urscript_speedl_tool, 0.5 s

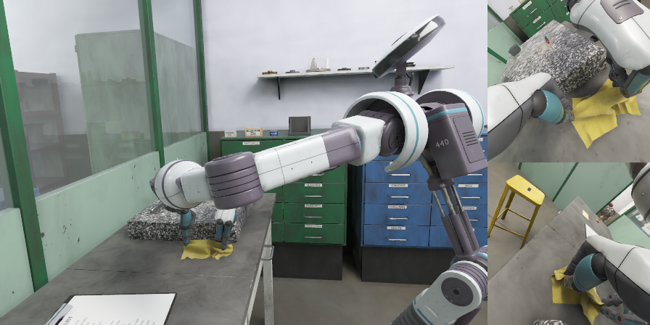R -94 523 1170, -17 98 -2, -18 -5 -98, 0, tips 21 47 154, 26 66 156, 9 56 79. L -231 516 1202, -1 99 -12, -20 -12 -97, 0, tips 22 -53 154, 25 -73 156, 9 -56 79. Camera 1401, -1 19 98, 100 4 0

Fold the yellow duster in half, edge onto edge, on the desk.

speedl(in_tool([-0.023, -0.003, 0.020, 0.03, 0.00, -0.01]), a=5) # right
rq_move(255) # right
set_thumb([0.000, 0.000, 0.000]) # right
set_index([0.000, 0.000, 0.000]) # right
set_middle([0.000, 0.000, 0.000]) # right
speedl(in_tool([-0.027, -0.010, 0.031, 0.18, 0.00, -0.01]), a=5) # left
rq_move(254) # left
set_thumb([0.000, 0.000, 0.000]) # left
set_index([0.000, 0.000, 0.000]) # left
set_middle([0.000, 0.000, 0.000]) # left
